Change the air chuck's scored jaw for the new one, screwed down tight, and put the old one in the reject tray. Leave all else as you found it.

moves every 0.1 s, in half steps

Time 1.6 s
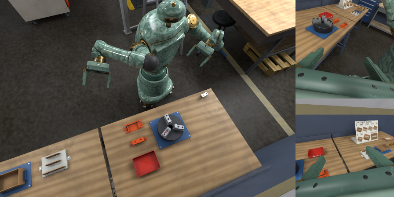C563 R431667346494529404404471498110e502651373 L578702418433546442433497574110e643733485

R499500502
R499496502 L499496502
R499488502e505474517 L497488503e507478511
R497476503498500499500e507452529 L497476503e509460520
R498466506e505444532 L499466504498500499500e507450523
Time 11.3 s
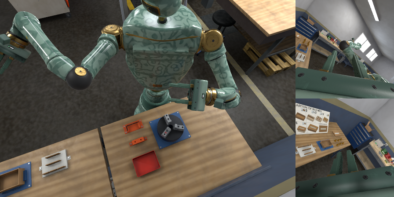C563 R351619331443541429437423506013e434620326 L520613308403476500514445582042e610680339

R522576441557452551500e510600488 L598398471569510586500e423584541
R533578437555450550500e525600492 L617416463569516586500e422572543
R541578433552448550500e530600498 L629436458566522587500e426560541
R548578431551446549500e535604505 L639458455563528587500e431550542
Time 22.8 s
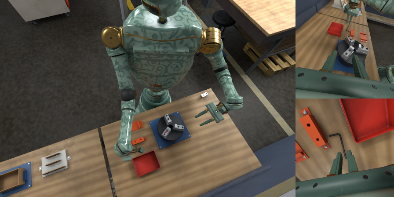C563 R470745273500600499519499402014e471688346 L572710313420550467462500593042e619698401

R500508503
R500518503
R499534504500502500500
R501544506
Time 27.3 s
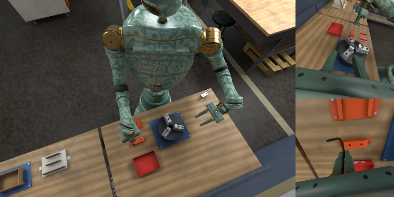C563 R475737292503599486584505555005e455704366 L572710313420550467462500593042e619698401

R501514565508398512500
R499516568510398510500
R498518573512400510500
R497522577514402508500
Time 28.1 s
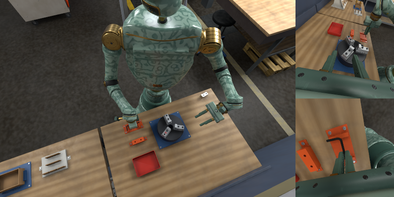C563 R474747321499600504468496595005e437707379 L572710313420550467462500593042e619698401

R498522506
R499512502
hold
hold
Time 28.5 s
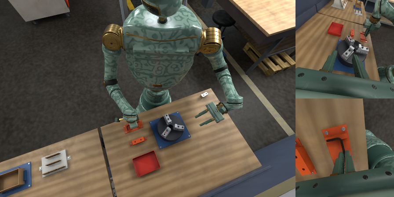C563 R474751322499600505464495593005e437707380 L572710313420550467462500593042e619698401

hold
hold
hold
R502500501
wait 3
R499500502
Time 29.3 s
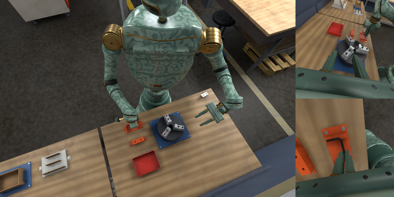C563 R474751322499600505465495593005e437707380 L572710313420550467462500593042e619698401

R496502505
R495504503
R495504503
R496504502
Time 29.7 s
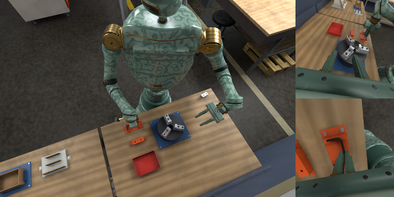C563 R473751322499600505465495593005e436707381 L572710313420550467462500593042e619698401

hold
hold
hold
R500500500500500500510
R500500500500500500509
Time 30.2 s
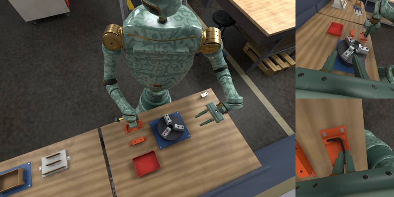C563 R473752322499600505465495593015e436707381 L572710313420550467462500593042e619698401

hold
hold
R499496502
R500490500
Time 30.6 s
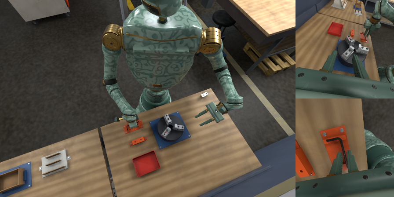C563 R473751322499600505465495593014e436707381 L572710313420550467462500593042e619698401

R500478500496500499500
R500464500490500497500
R500460497476500491500e482502529
R500466490461500484500
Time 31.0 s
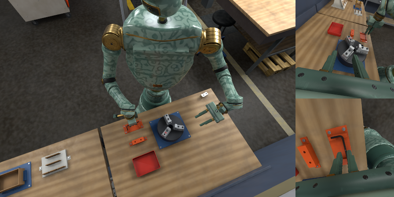C563 R473744322504600492465509593014e433707384 L572710313420550467462500593042e619698401

R502480488452500480500
R502498491448500479500
R499512504453500482500
R498518524464500487500
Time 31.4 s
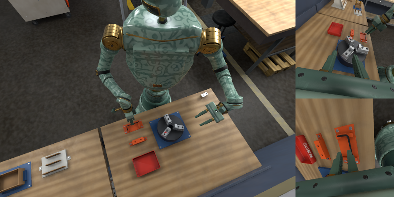C563 R472744321516589458469545584014e422704400 L572710313420550467462500593042e619698401

R499516530479500491500
R501508518
R499502504497500500500
hold
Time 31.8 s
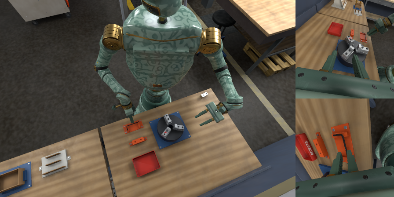C563 R472746324518586453471551581014e419702408 L572710313420550467462500593042e620698401

hold
R501508498
R501516496
R502522491
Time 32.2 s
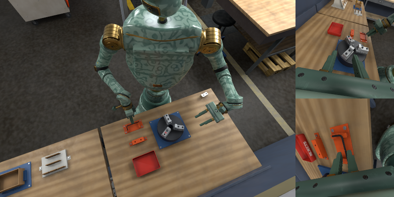C563 R472748323518586453470551581014e419702408 L572710313420550467462500593042e619698401

R503526490
R502524491500498500500
R502516494
R501510496
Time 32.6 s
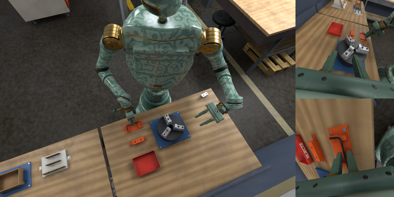C563 R473753322518586453470551581014e420703406 L572710313420550467462500593042e619698401

R501506496
hold
hold
R501502498500500500486
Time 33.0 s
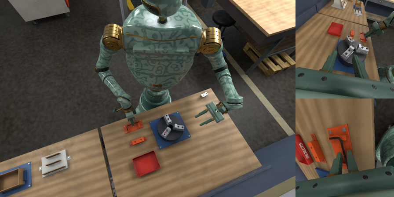C563 R473753321519586453470550581012e420703406 L572710313420550467462500593042e619698401

hold
hold
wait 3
R498494499
R501482493497496503500
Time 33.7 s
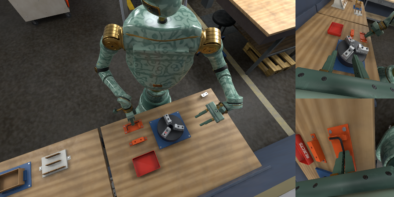C563 R473752321519586453470551581004e420703406 L572710313420550467462500593042e619698401

R508464481491484511500
R517454473487470523500
R526456474480456535500e506502461
R532460479475446544500
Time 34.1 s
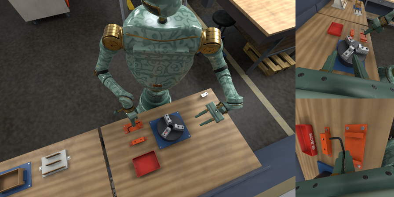C563 R476744316515584448446551567004e420703399 L572710313420550467462500593042e619698401

R531466484476442550500
R526472487477442551500
R517480485477444554500
R508484483479444555500
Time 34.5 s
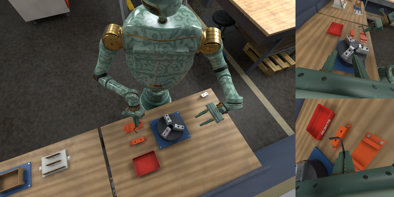C563 R482738313508578438409531527004e419702390 L572710313420550467462500593042e619698401

R506488479480446556500
R509490476481448559500
R517486470484448561500
R527478463485450563500
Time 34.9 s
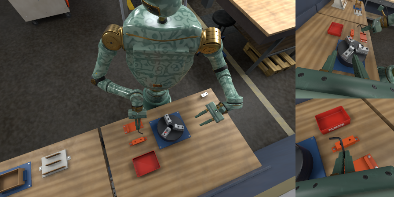C563 R485735308501570429402488486004e419699379 L571710313420550467462500593042e619698401

R541466456487452564500
R553460453487454567500
R566456453489456568500
R575454461490458569500
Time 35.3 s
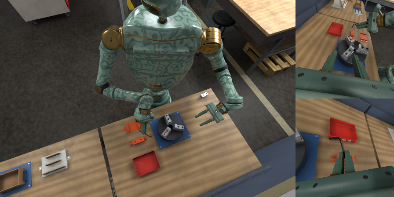C563 R496728298494562421430441459004e430698364 L571710313420550467462500593042e619698401

R587452485492460571500
R590456513492462568500
R580472538495470557500
R561488552497480542500
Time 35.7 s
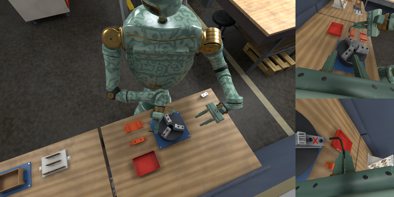C563 R514719299488552416480416451004e448697355 L572710313420550467462500593042e619698401

R536502542498490522500
R514510521499496507500
R502510507
hold
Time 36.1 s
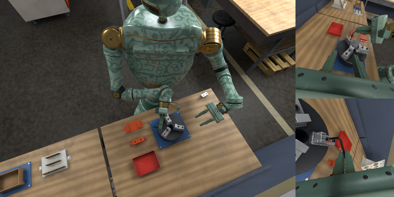C563 R519720305487550415491414450004e453699357 L572710313420550467462500593042e619698401

R502500501500500500500
hold
hold
R499502502498502499500
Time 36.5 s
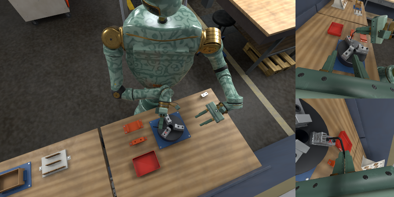C563 R519720305487550415491414450004e453699357 L572710313420550467462500593042e619698401

R499506502497504500500
R500508503497504500500
R500510503497504500500
R499508502498500499500
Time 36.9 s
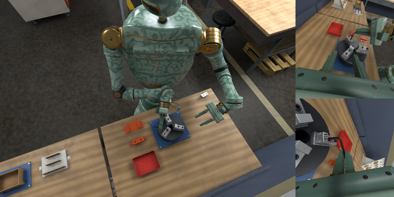C563 R519722306484549414490413452004e455700359 L572710313420550467462500593042e619698401

R498506499498492499500
R498508493500480500500
R497508487502468501500
R498506483503460503500
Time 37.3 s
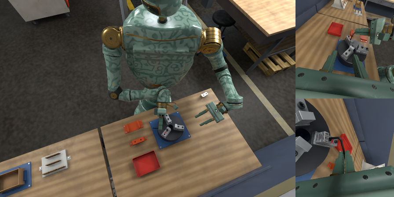C563 R519723304497547412494412453005e447696353 L572710313420550467462500593042e619698401

R501506483503454505500
R502506481502448504500
R502508481503444503500
R503506480503440503500
